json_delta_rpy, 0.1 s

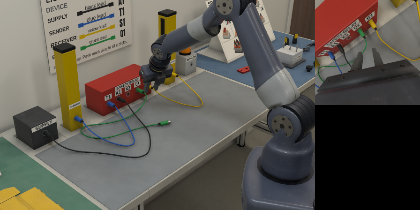R 559 -304 892, 31 -34 -89, -74 -67 0, 31. Base. Camera 147 1142 1660, 23 -84 -49, -97 -25 -1

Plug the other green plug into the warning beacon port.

{"arm": {"position": {"x": -2.9, "y": 4.3, "z": 0.3}, "rotation": {"roll": 0.0, "pitch": 0.0, "yaw": -3.7}}}
